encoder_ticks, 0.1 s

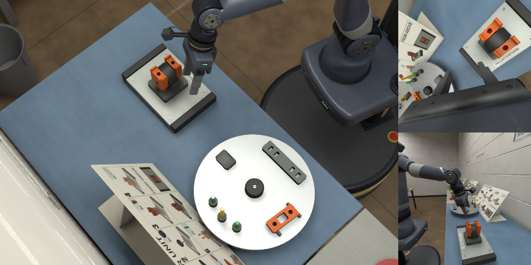R joints 10 22 74 16 66 -2, 571 -32 123, 35 20 -92, -17 -95 -27, 64. Torso joints 391. Base. Camera 842 655 1482, -15 -37 -92, -90 44 -2
2162,2300,2892,2233,2801,2028,64,391,0,0,2048

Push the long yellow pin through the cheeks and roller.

2103,2339,2831,2246,2861,2253,40,391,0,0,2048
